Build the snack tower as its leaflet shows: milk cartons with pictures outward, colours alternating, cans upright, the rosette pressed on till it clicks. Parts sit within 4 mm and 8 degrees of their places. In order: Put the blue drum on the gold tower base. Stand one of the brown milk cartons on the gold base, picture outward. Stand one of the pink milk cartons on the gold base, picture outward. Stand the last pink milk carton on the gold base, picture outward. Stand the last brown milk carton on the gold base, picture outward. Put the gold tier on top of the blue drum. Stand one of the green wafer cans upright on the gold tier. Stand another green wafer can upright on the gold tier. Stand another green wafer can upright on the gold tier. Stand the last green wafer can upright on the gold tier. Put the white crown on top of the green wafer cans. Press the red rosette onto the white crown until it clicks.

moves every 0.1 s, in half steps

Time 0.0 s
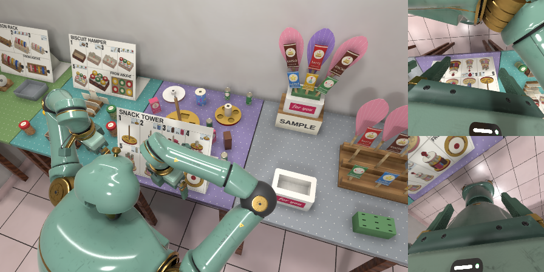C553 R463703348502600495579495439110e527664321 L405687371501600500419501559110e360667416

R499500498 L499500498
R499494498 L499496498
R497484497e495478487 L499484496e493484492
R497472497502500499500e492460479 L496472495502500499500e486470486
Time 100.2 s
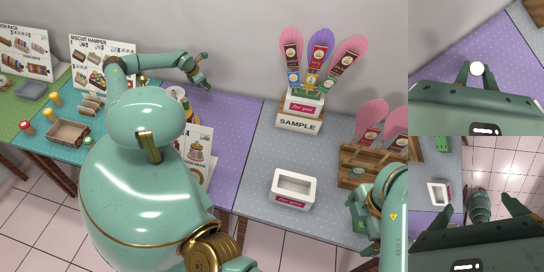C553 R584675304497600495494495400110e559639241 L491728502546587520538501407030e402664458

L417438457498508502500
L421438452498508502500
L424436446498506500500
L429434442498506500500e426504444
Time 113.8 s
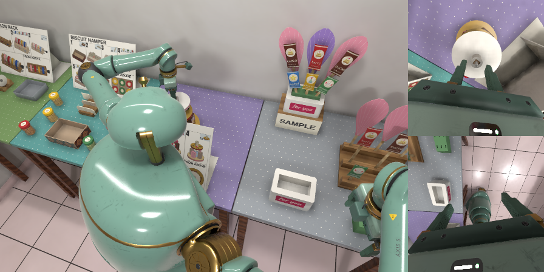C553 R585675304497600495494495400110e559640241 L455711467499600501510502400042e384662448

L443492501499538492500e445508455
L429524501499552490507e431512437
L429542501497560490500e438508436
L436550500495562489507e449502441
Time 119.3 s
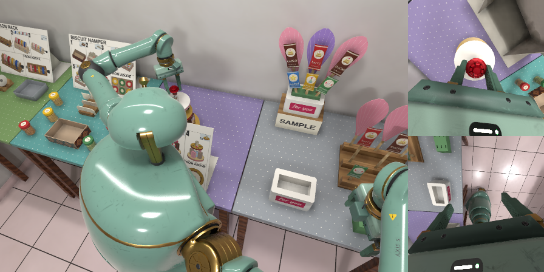C553 R584675304498600495495495400110e559640241 L458704465510597478408501461041e386660449

L498502500
hold
hold
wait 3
L498510500
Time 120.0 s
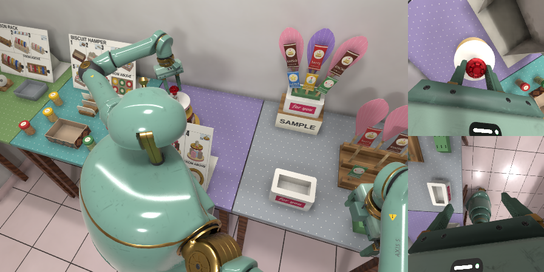C553 R584675304498600495494495400110e559640241 L458704465510597478408501461041e386660449

L498520500498502500500
L498522502
L498522502
L498522500
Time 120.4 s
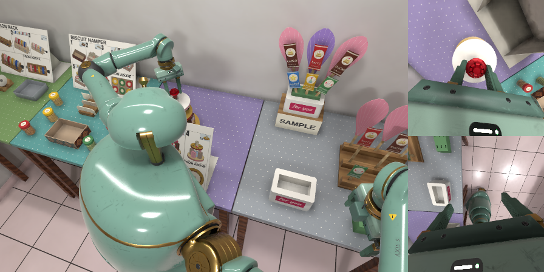C553 R584675304498600495494495400110e559640241 L457709465510597477408500462041e385661449

L498520498
L498512498
L498508498500500500500
hold
hold
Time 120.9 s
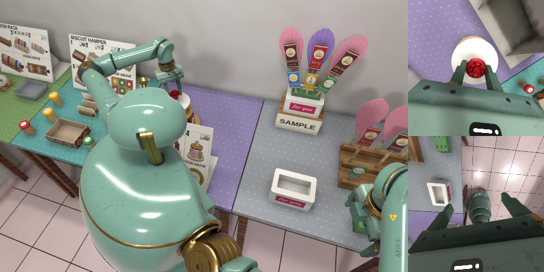C553 R584675304497600495494495400110e559640241 L458711465510597478408501462041e385661449

hold
L498502498
L498496500
hold
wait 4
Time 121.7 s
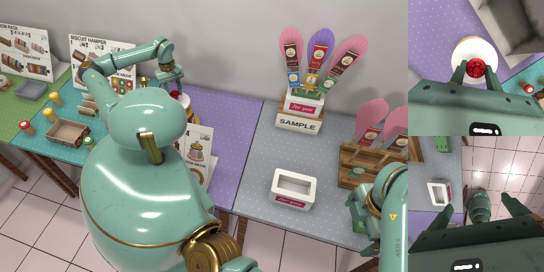C553 R585675304498600495494495400110e559640241 L458711465510597477408500462041e385661449

L498496500500500498514
L498496500500500498512
hold
hold
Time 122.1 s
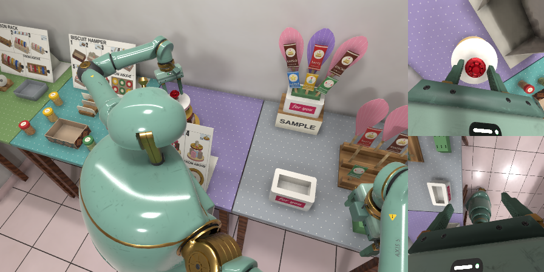C553 R584675304498600495494495400110e559640241 L457711465510597477408501462053e385660449

hold
hold
L500480500
L500462498
L501454496
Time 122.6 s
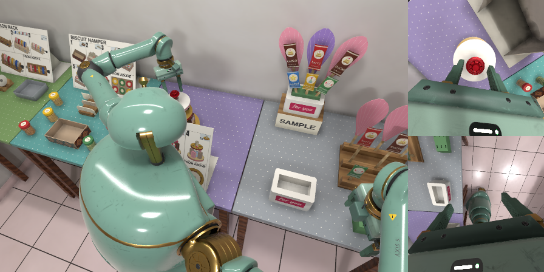C553 R584675304498600495494495400110e559640241 L457705465511597478408501462053e385660449

L497450492500500500514
L487444474
L480440453500500502508
L477442445e485502490
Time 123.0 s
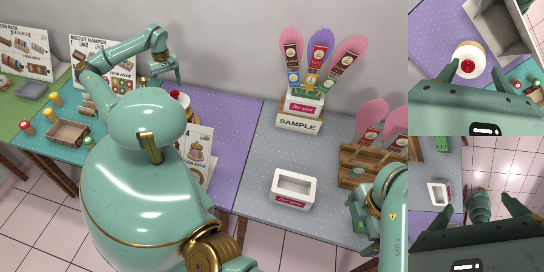C553 R584675304498600495494495400110e559640241 L454693458510597478408501462075e383659447

L479450443
L488472452498500500500
L495494463
L499502480
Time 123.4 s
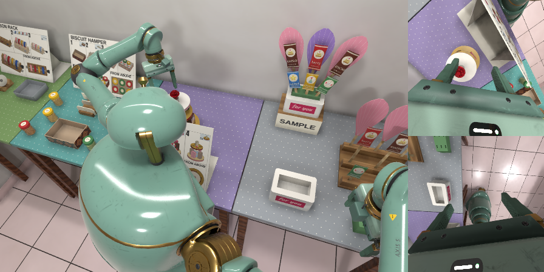C553 R584675304497600495494495400110e559640241 L452688449510597478408501461075e380660445

hold
hold
hold
hold
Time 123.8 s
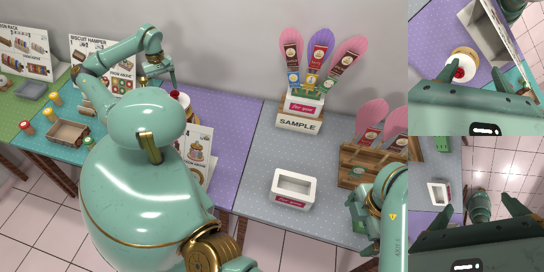C553 R584675304498600495494495400110e559640241 L452688448510597477408501461075e380660445

hold
hold
hold
hold
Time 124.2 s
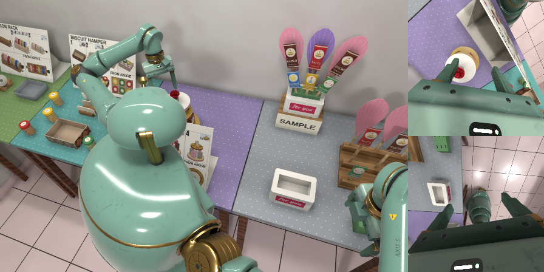C553 R584675304498600495494495400110e559640241 L452688448510597477408501461075e380660445

done
